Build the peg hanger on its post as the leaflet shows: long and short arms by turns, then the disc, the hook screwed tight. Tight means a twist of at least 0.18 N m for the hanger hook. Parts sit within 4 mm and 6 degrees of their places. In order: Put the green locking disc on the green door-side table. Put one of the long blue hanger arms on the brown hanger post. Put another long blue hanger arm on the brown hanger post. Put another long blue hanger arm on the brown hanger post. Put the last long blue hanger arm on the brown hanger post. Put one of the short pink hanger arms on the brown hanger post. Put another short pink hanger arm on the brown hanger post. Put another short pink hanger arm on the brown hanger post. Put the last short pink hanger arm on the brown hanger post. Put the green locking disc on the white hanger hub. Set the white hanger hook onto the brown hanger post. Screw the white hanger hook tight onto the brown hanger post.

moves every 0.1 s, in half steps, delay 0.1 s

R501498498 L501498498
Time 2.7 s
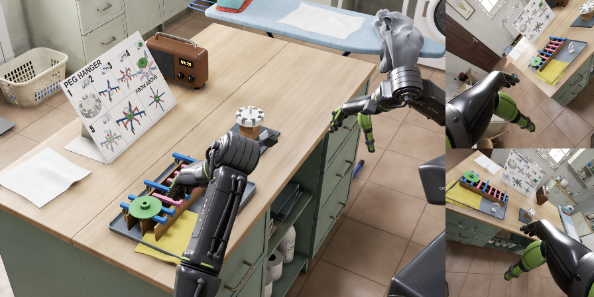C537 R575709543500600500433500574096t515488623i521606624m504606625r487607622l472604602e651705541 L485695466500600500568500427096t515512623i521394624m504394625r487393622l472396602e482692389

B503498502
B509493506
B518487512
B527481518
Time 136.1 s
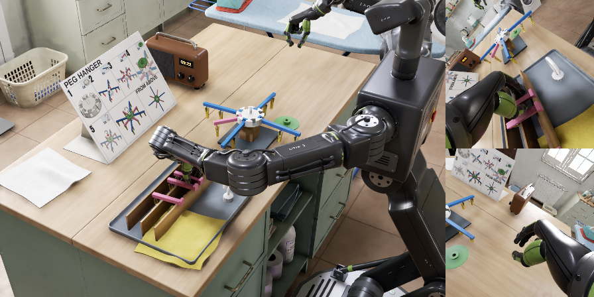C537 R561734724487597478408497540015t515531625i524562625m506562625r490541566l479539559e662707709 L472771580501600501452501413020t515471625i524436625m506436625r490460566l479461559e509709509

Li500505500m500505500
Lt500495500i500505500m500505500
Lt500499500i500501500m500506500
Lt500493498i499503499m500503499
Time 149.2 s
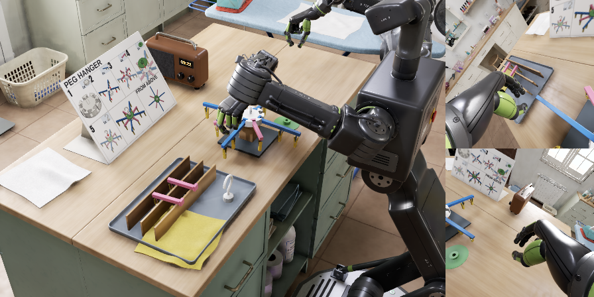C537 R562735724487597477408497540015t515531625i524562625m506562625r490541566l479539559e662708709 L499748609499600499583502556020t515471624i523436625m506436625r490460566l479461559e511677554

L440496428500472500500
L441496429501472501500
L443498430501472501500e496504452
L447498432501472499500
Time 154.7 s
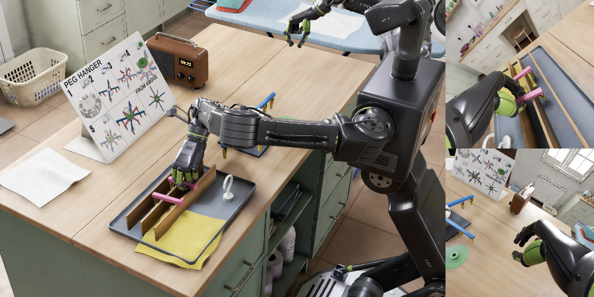C537 R561735724487597478408497540015t515531625i524562625m506562625r490541566l479539559e662708709 L467769572499600500545501589006t515464624i524444625m506442625r491459558l479460552e505692529

L500442500
L500428500r500499499l500499499
L500420500
L500418500
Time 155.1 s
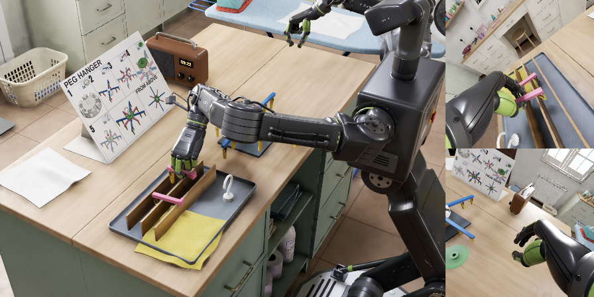C537 R561735724487597478408497540015t515531625i524562625m506562625r490541566l479539559e662708709 L467757572499600500545501589006t515464624i524444625m506442625r490458557l478458551e507687528

L505422509500502500500e511464503
L516434523500506503500
L527460546500510506500
L535486563500514506500
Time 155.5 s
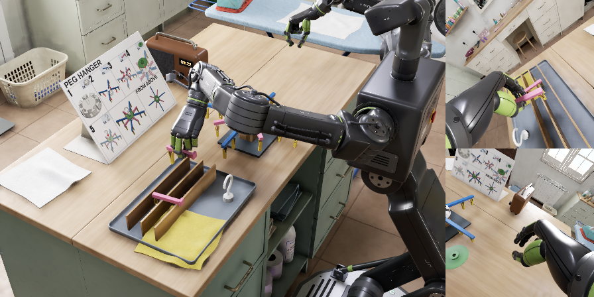C537 R561734724487597478408497540015t515531625i524562625m506562625r490541566l479539559e662708709 L468741575498600500547501588006t515464624i524444625m506442625r490458556l478458551e509679528

L539496568500516506500e501488548
L539498562501516507500
L539498562503516506500
L539496568503516506500
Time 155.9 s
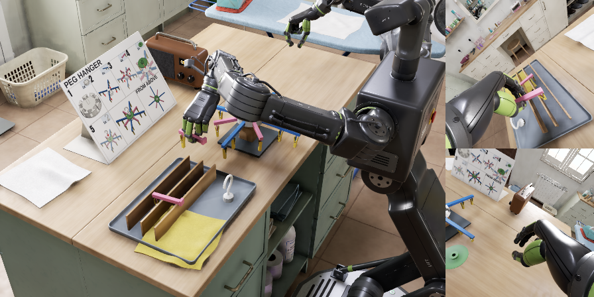C537 R561735724487597477408497540015t515531625i524562625m506562625r490541566l479539559e662708709 L474739588494600500555503583006t515464624i524444625m506442625r490458556l478458551e509677537

L538496569503514506500e507490560
L538496569503514506500
L538496569503516506500
L535498566503516506500
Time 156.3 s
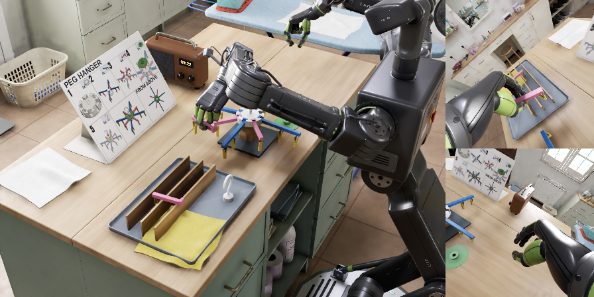C537 R561734724487597478408497540015t515531625i524562625m506562625r490541566l479539559e662708709 L483738605489599503565505576006t515464624i524444625m506442625r490458556l478458551e510675549

L532498563503516506500
L532498563504516507500
L535500566504516507500e520498556
L538502566503516506500t505475489i496515494r500499499
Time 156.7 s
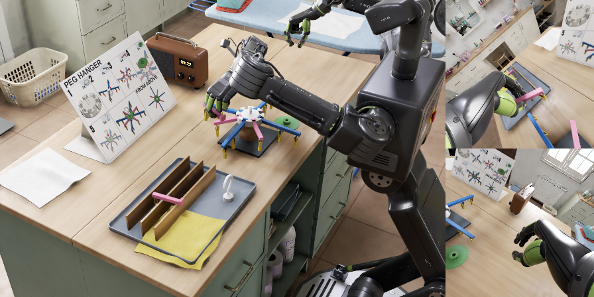C537 R561735724487597478408497540015t515531625i524562625m506562625r490541566l479539559e662708709 L490738620485599506574508567006t515464624i524444625m506442625r490458556l478458551e513675560

L535500566503516506500
L532500566504516507500
L532498566505516506500
L535496566504516504500e531502553
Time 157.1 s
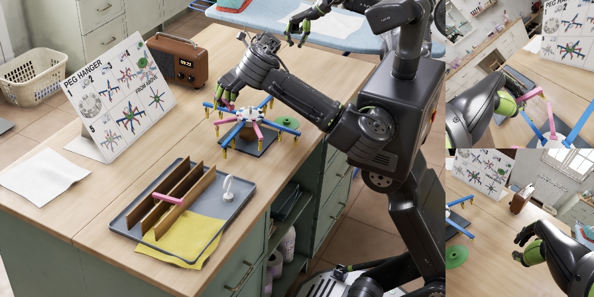C537 R561735724487597478408497540015t515531625i524562625m506562625r490541566l479539559e662708709 L497739634481598509580510559006t515464624i522443626m506442624r490457556l478458551e517676572

L538496566504516504500
L541494566504516507500e523526550
L541496569505516506500e514546547
L538500566505516506500e517550547
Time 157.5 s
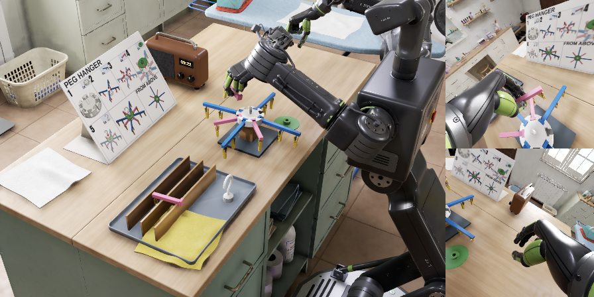C537 R561734724487597478408497540015t515531625i524562625m506562625r490541566l479539559e662708709 L506738651478597514587512548006t515464624i522443626m506443624r490457556l478458551e523678583

L537510559505516506500e519552543
L535522549505514506500t503475489e514558539
L523540530504510504500e506566527
L511556512e498572516
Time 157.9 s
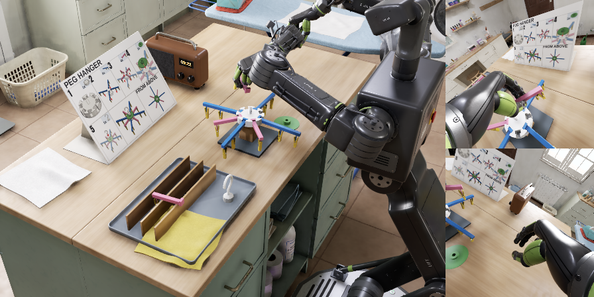C537 R561735724487597478408497540015t515531625i524562625m506562625r490541566l479539559e662708709 L513740664477595519591514540006t515464624i522443626m506443624r490457556l478458551e526690592

L503556500e496566507
L500540497
L500528497
L501514499
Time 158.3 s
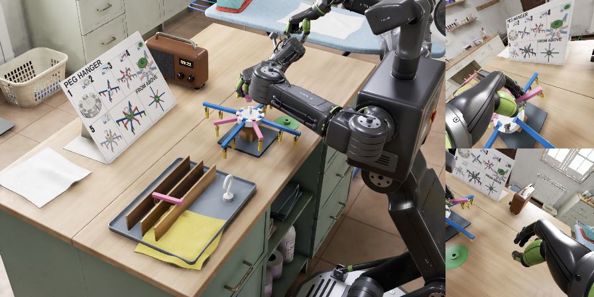C537 R561735724487597478408497540015t515531625i524562625m506562625r490541566l479539559e662708709 L515752667476595521592515537006t515464624i522443626m506443624r490457556l478458551e525702594

L503506497
hold
Lt502475489
hold
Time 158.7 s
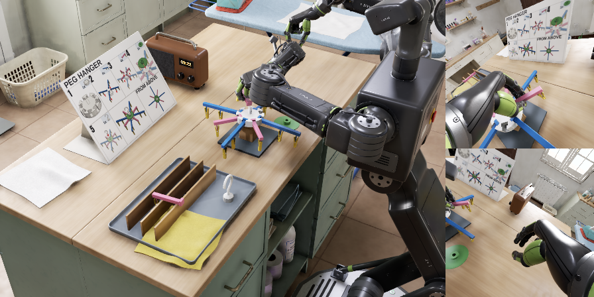C537 R562735724487597478408497540015t515531625i524562625m506562625r490541566l479539559e662708709 L515755667476595521592515537006t515464624i522443626m506443624r490457556l478458551e526704594

L500496497
L501496501501504510500e504512504
L503496503504510518500e503522506
L506502503504510521500
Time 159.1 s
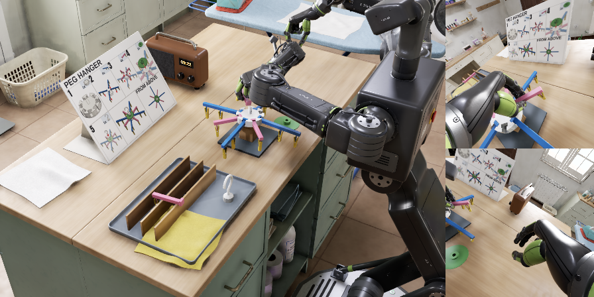C537 R561734724487597477408497540015t515531625i524562625m506562625r490541566l479539559e662708709 L514754668474594522592517536006t515464624i522443626m506442624r490457556l478458551e526705594

Re500504500 L503506500504508518500e504520504
L501504499504504510500
L500504497e503520503
hold
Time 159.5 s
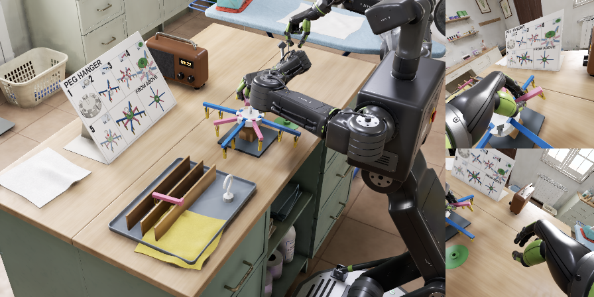C537 R562735724487597478408497540015t515531625i524562625m506562625r490541566l479539559e662708709 L515756669464590526591528531006t515464624i522443626m506442624r490457556l478458551e526709594

L500500497
L500498497
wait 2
L502500496
L502502493e501516501
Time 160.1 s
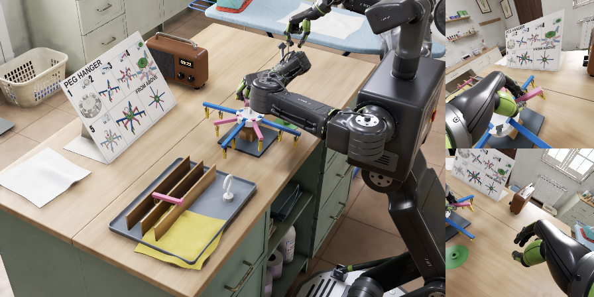C537 R561735724487597477408497540015t515531625i524562625m506562625r490541566l479539559e662707709 L515756669464590526591528531006t515464624i522443626m506442624r490457556l478458551e526710594

hold
L500500494t502476490e501518499
L500500497
hold
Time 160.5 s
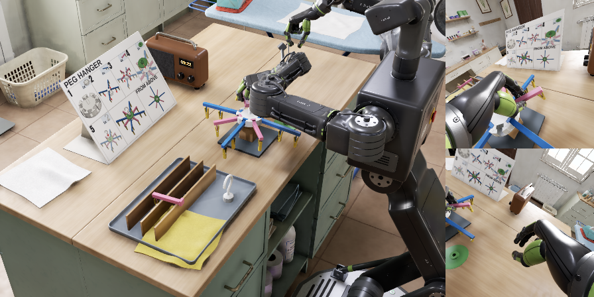C537 R561734724487597477408497540015t515531625i524562625m506562625r490541566l479539559e662707709 L515756668464590526591528531006t514464624i522443626m506443624r490457556l478458551e525713594

L503504497
hold
L503500494
L503498494
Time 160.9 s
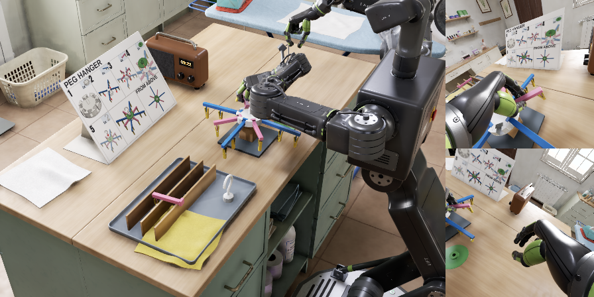C537 R561735724487597477408497540015t515531625i524562625m506562625r490541566l479539559e662707709 L515757669464590526591528531006t514464624i522443626m506443624r490457556l478458551e526714594

hold
L503500497
L501502499499500496500
L500504500495502491500
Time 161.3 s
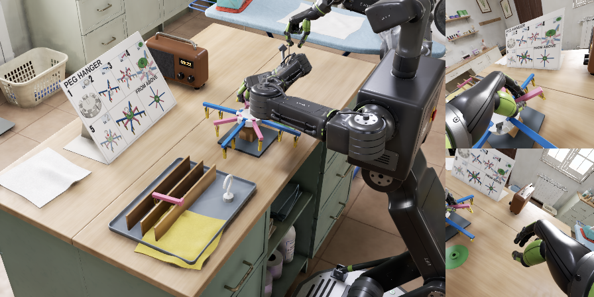C537 R561735724487597478408497540015t515531625i524562625m506562625r490541566l479539559e662707709 L515758668464590526591528531006t514464624i522443626m506442624r490457556l478458551e526714594

L496506501490502487500
L494508503488502484500
L496508501486502483500
L497506500486502483500e508488512
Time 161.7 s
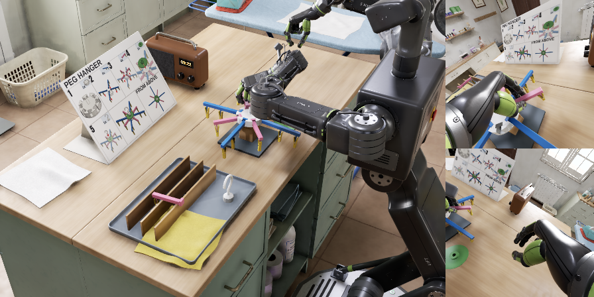C537 R561735724487597478408497540015t515531625i524562625m506562625r490541566l479539559e662707709 L515760669473594520593521529006t514464624i522443626m506443624r490457556l478458551e526715594

L496506498488502484500
L497506497489502488500
L499502496493500493500
L500504497
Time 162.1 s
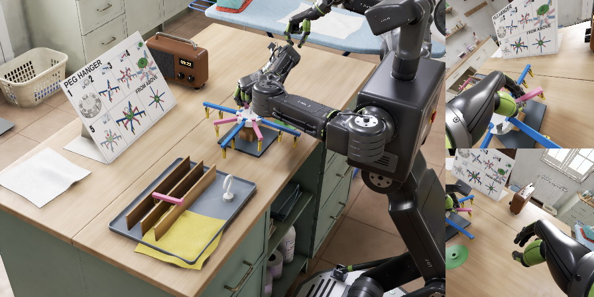C537 R561735724487597478408497540015t515531625i524562625m506562625r490541566l479539559e662708709 L514762669484598511596513526006t514464624i522443626m506443624r490457556l478458551e527713596

L501506499
L501506499499500501500
L500504497
L500504497
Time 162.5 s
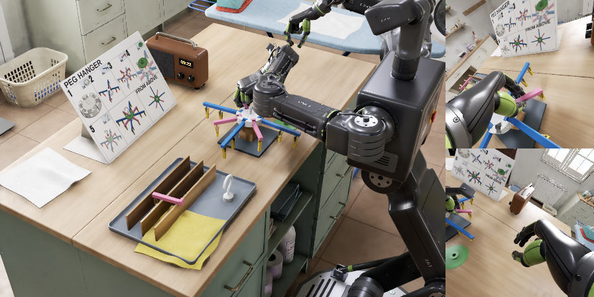C537 R561735724487597478408497540015t515531625i524562625m506562625r490541566l479539559e662708709 L514763669485598509596512526006t514464624i522443626m506443624r490457556l478458551e528714596

L500504497
L500502497
hold
L502500496
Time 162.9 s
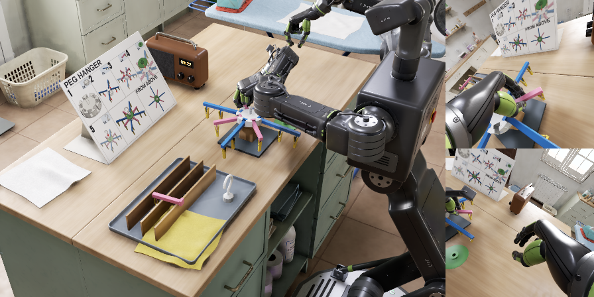C537 R561735724487597478408497540015t515531625i524562625m506562625r490541566l479539559e662708709 L514764669485598509596512526006t514464624i522443626m506443624r490457556l478458551e528715596

hold
hold
L500498497t501476489i499515493m500510495
hold
